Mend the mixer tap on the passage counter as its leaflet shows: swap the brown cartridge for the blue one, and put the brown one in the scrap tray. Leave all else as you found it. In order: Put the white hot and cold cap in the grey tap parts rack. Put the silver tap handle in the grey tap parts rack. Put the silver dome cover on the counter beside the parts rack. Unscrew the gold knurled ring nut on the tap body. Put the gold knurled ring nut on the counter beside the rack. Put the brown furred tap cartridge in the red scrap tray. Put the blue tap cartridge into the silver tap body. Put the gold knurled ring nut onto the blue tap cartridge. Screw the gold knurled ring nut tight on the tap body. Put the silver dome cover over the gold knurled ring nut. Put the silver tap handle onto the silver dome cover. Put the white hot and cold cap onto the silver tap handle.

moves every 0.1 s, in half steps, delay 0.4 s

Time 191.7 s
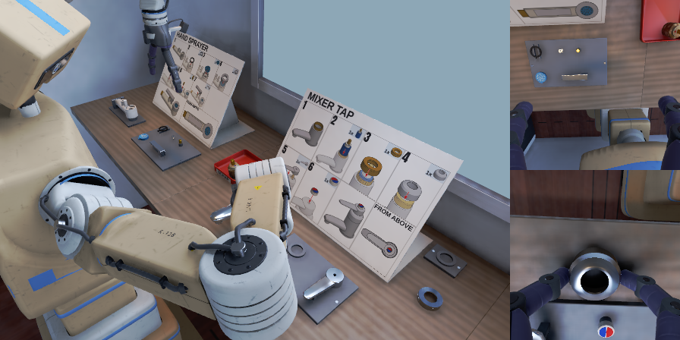C538 R507667356501600500437500577046t500468646i500531646e497583306 L438603482500600500563500422126t500575646i500426647e382541474

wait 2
R498480500
R496460500
R496442502
R496432506e486454507
R495432520
R491438536
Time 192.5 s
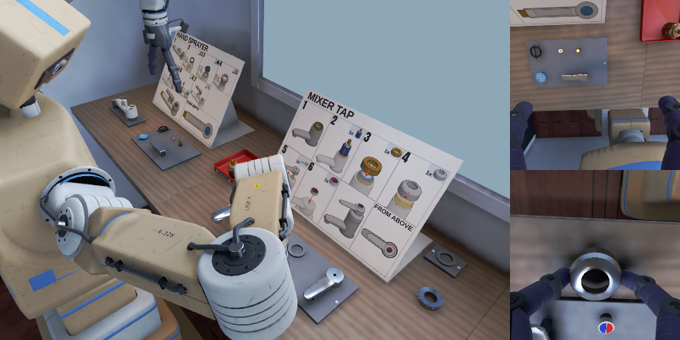C538 R507663356501600500437500577046t500469645i500531646e497582306 L438603482500600500563500422126t500575646i500426647e382541474

R490442544
R488444546
R488444548e490450544
R488444550
R488446550
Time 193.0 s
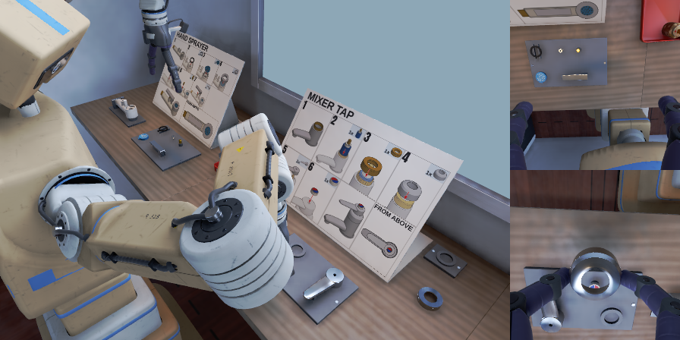C538 R506647363501600500437501577046t500469645i500531646e494569312 L438603482500600500563500422126t500575646i500426647e382541474

R488448552
R488462556
R488476564
R489486570
R489488570e496480568
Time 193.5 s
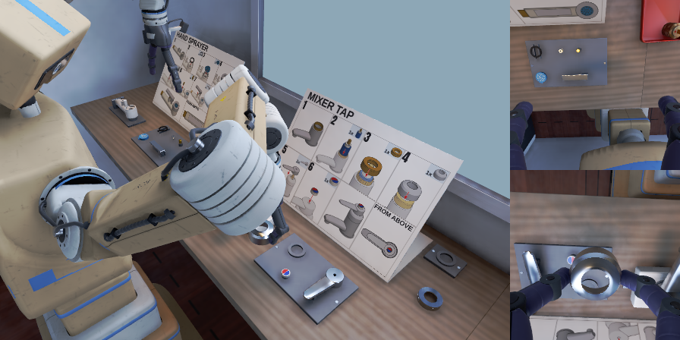C538 R503633376501600500437501577046t500469645i500531646e491557324 L438603482500600500563500422126t500575646i500426647e382541474

R487488571
R487488571
R489490570
R489492570
R488494568
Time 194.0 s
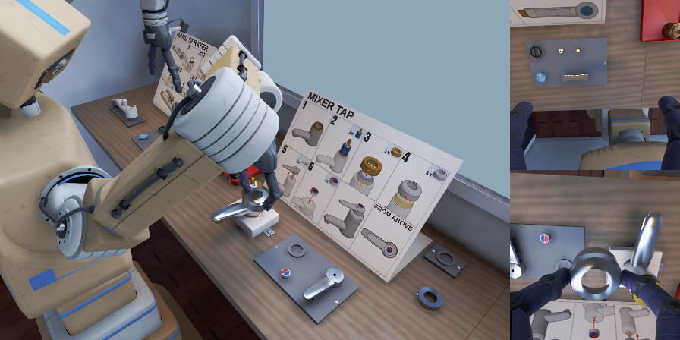C538 R501629395501600499437501577046t500469645i500531646e490551341 L438603482500600500563500422126t500575646i500426647e382541474

R490500562
R491510538
R495520516
R498524504
R500524500
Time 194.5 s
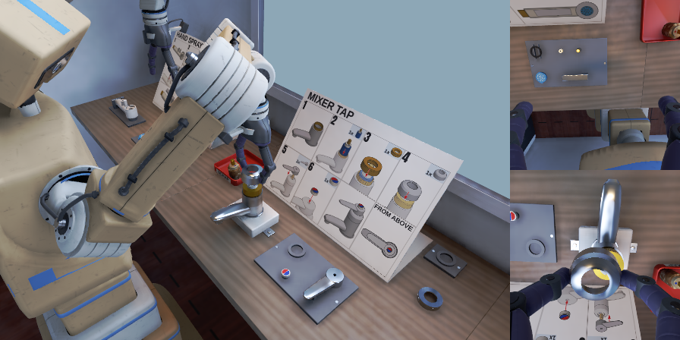C538 R499628413500600499437501577046t500469645i500531646e488550359 L438603482500600500563500422126t500575646i500426647e382541474

R498522500
R498520500e506508504
R498514498
R498508500
hold
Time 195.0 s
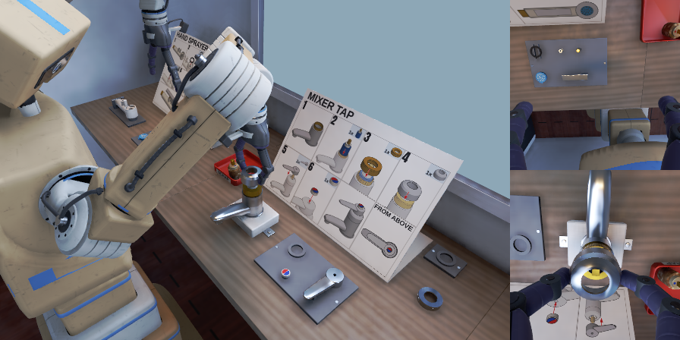C538 R499634416501600500436501577046t500469645i500531646e490553362 L438603482500600500563500422126t500575646i500426647e382541474

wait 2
R498500500
R498502502
R498502502
R498502500
R498504498
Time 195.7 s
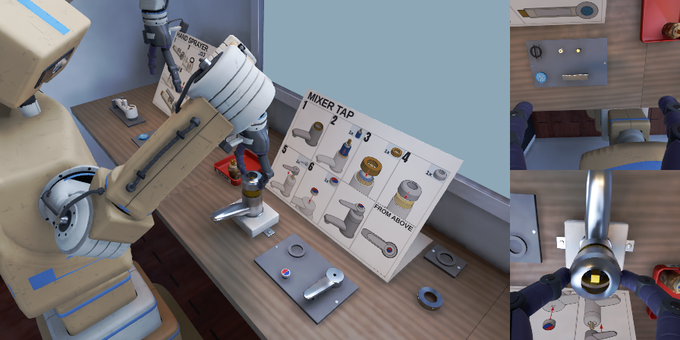C538 R499637416501600500436501577046t500469645i500531646e491554362 L438603482500600500563500422126t500575646i500426647e382541474

R498504498
R498504498
R496506500
R496508500
R496508500
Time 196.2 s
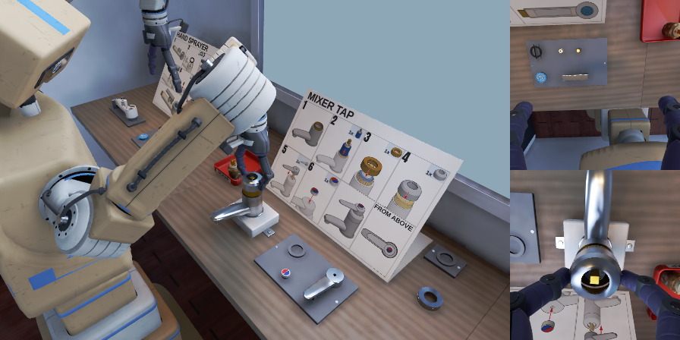C538 R499639416501600500437501577046t500469645i500531646e491555362 L438603482500600500563500422126t500575646i500426647e382541474

R496508498
R498508500
R498508500
R498508498
R498504498
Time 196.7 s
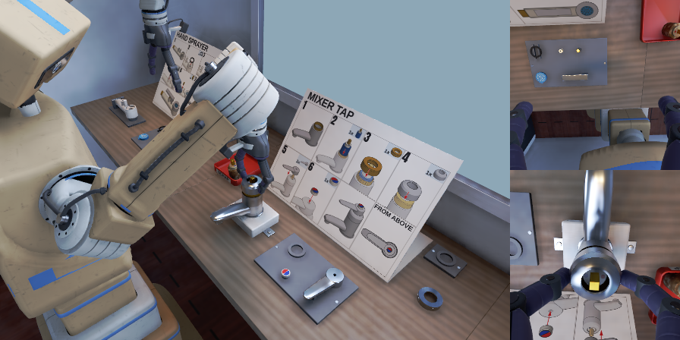C538 R499641416501600500437501577046t500469645i500531646e492556363 L438603482500600500563500422126t500575646i500426647e382541474

R496504498
hold
hold
hold
R496502500t500512497i500483496
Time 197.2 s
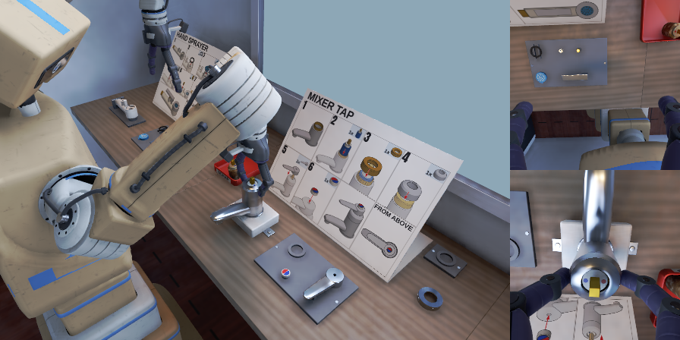C538 R499643416501600500437500577046t500469645i500531646e493557363 L438603482500600500563500422126t500575646i500426647e382541474

R496500500t500500499i500499500
Rt500498500i500502500
R498498498t500497500i500504500
Rt500492500i500509500
Rt500491501i500510501
Rt500494501i500506501
Ri500502500
R498494500t500501500
R498478500
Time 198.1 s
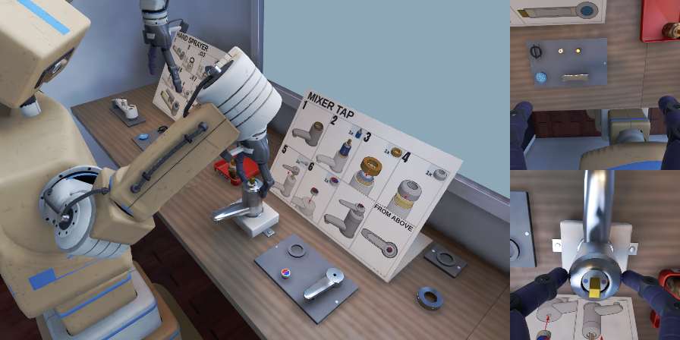C538 R499643416501600500436500577063t500460645i500539646e493557363 L438603482500600500563500422126t500575646i500426647e382541474

R498460500
R500442498
R504434492
R517448477
R533474461e495488472
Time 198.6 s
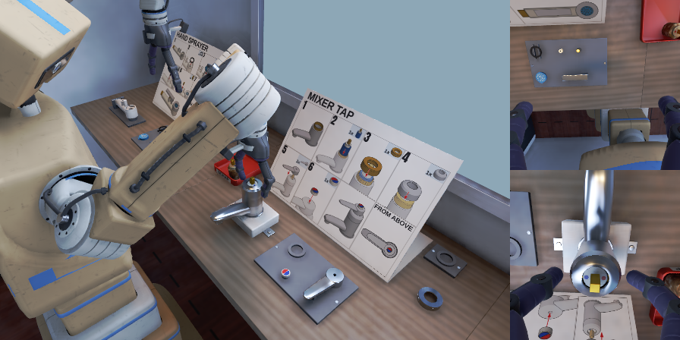C538 R499639416501600500437500577066t500459646i500541646e492556362 L438603482500600500563500422126t500575646i500426647e382541474

R544490446
R552498440
R552502440
R550502442
R552506442
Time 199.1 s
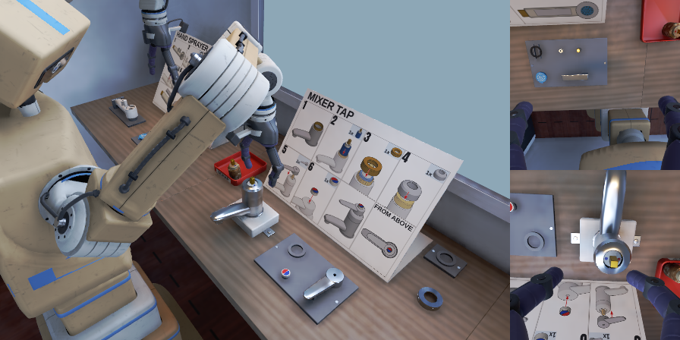C538 R506629409500600500437500577066t500459646i500541646e489551355 L438603482500600500563500422126t500575646i500426647e382541474

R552512440
R550518440e511512474
R550520442
R552522444
R552522444
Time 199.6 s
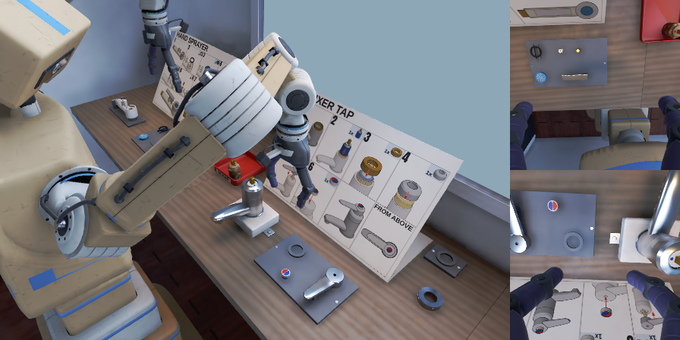C538 R520631393500600500436500577066t500459646i500541646e493554345 L438603482500600500563500422126t500575646i500426647e382541474

R548520444
R542520444
R538524447
R534532455
R523548471
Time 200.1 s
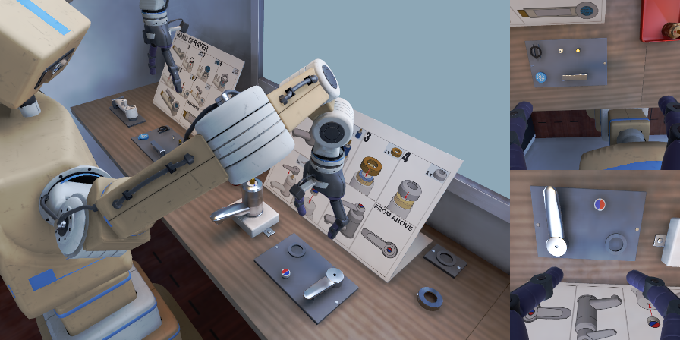C538 R535638377500600500436500577066t500459646i500541646e496558338 L438603482500600500563500422126t500575646i500426647e382541474

R511562486
R504554496
R500538498e516532497
R496516498
R496502498
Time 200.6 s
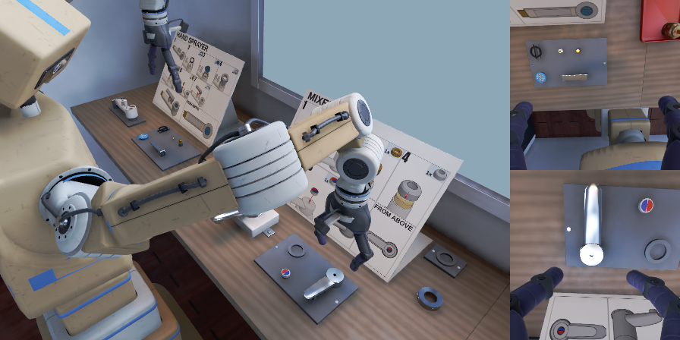C538 R543650367500600500436500577066t500459646i500541646e501567333 L438603482500600500563500422126t500575646i500426647e382541474

hold
hold
R496502500t500505500i500495500
R496506498
R496512498t500505500i500495500
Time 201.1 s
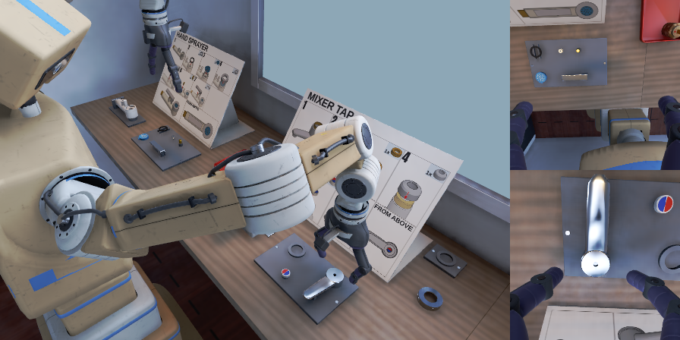C538 R543655367501600500436500577066t500459646i500541646e503571332 L438603482500600500563500422126t500575646i500426647e382541474

R496514500t500503500i500495500
R498516502t500510498i500485497e510520504
R498516500t500501500i500499500
R496518498t500498500
R496516498t500495501
R496512500
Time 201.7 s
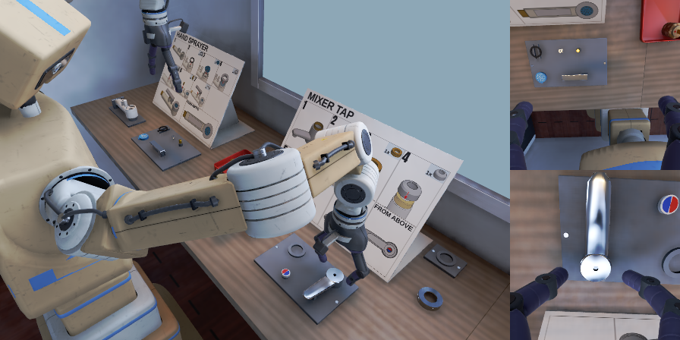C538 R543659367501600500437500577053t500465646i500535646e504574331 L438603482500600500563500422126t500575646i500426647e382541474

R496508500
hold
hold
hold
Rt500505500i500495500
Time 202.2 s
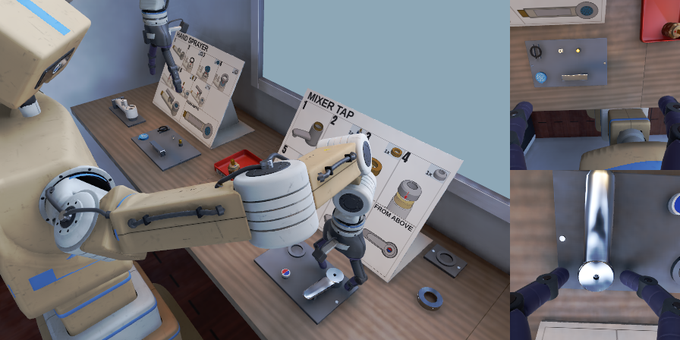C538 R543664367500600500437500577053t500465646i500534646e505576331 L438603482500600500563500422126t500575646i500426647e382541474

R496498500
Rt500505500
Rt500505500i500495500
Rt500505500i500495500
Rt500505500i500495500
Rt500505500i500495500
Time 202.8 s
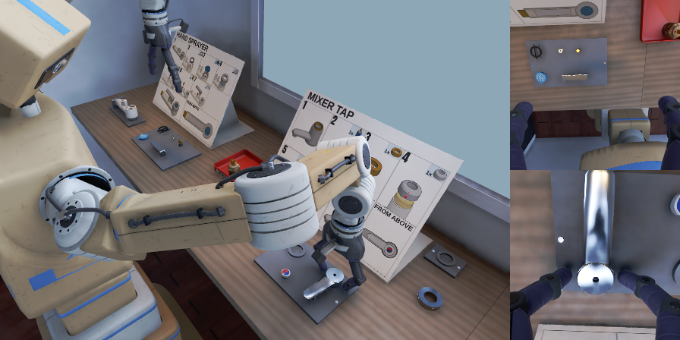C538 R543664367501600500436500577045t500469646i500530646e505577331 L438603482500600500563500422126t500575646i500426647e382541474

Rt500506499i500492498
Rt500519493i500472489
Rt500530486i500457477
Rt500534483i500453472
Rt500529487i500459479
Rt500522491i500466485
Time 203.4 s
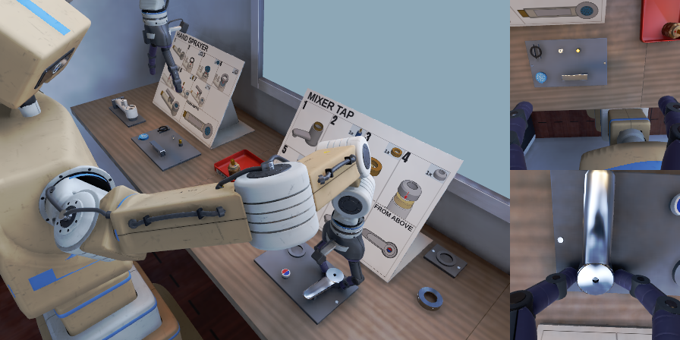C538 R543664367501600500437500577035t500475646i500526647e505577330 L438603482500600500563500422126t500575646i500426647e382541474

Rt500516495i500475491
Rt500515495i500476492
R498496500
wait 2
R496492500
R496488500
R496484502
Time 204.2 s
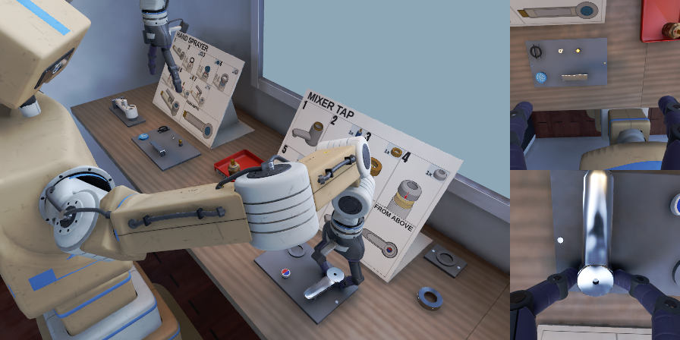C538 R543664367501600500437500577033t500476646i500525646e505577331 L438603482500600500563500422126t500575646i500426647e382541474

R498480502
R498474500t500519493i500470488
R496470500t500523491i500466485
R496468500t500517494i500474490
R496466500t500516495i500476492
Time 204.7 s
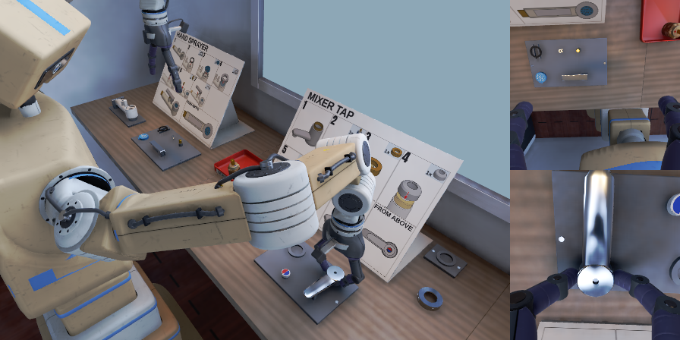C538 R543662367501600500437500577033t500476646i500525646e505576331 L438603482500600500563500422126t500575646i500426647e382541474

R498466500t500519493i500471488
R498468498t500523491i500466485
R496480498t500526489i500462482
Rt500529487i500458478
Rt500532484i500455474
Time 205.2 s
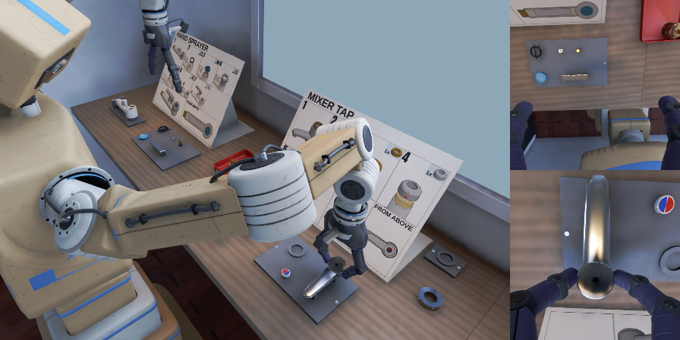C538 R543654367501600500437500577032t500476646i500525646e503572331 L438603482500600500563500422126t500575646i500426647e382541474

Rt500534483i500453472
Rt500533483
R496504500
R494510498
R492516496
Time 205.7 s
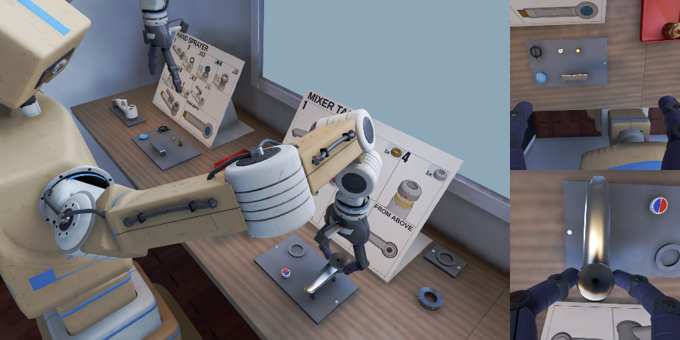C538 R543652367501600500437500577031t500477645i500524646e503571331 L438603482500600500563500422126t500575646i500426647e382541474

R490518494
R492518496
R494514500
R496512500
R498508500
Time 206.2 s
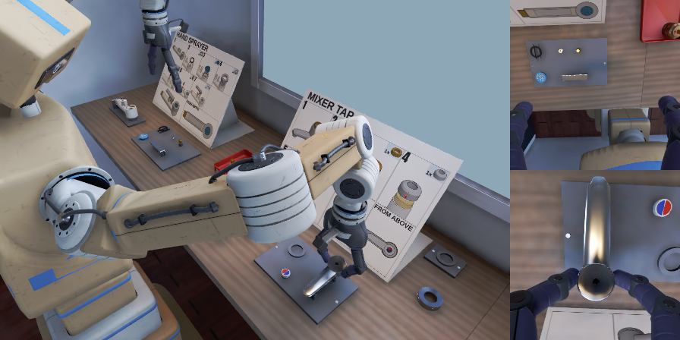C538 R542656366501600500437500577031t500477645i500524646e504573329 L438603482500600500563500422126t500575646i500426647e382541474

R498506500
R498504500
hold
hold
R496496500
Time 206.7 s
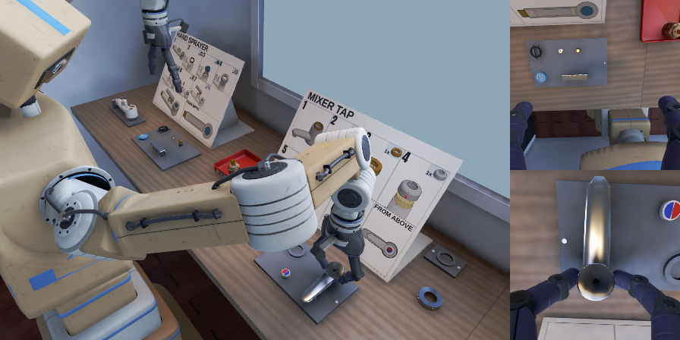C538 R542660366501600500437500577031t500477645i500524646e504575329 L438603482500600500563500422126t500575646i500426647e382541474

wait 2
R496498498
R496500496
R496500496
R496502498
R496502500
R496502502
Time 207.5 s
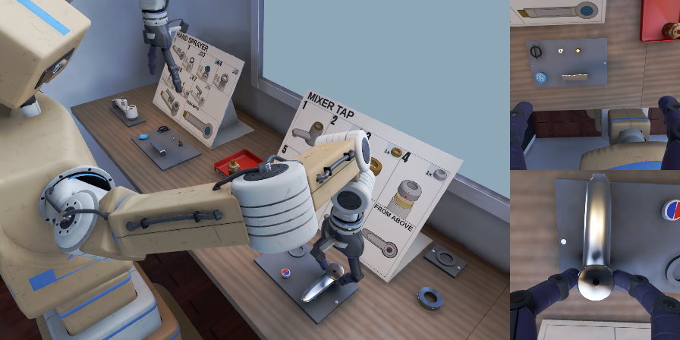C538 R542661366501600500437500577030t500477645i500524646e505576329 L438603482500600500563500422126t500575646i500426647e382541474

R498502502
R498504502
R498504502
R498504500
R498502500
